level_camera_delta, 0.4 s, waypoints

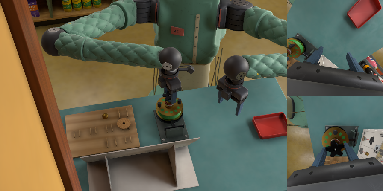R 58 1358 1191, 1 100 0, 40 0 -92, 56. L 284 1311 1088, 0 100 0, 68 0 -73, 75. Camera 1514, -3 75 66, 100 4 0

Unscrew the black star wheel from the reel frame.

R498500500500408500490 L499500500500500500500
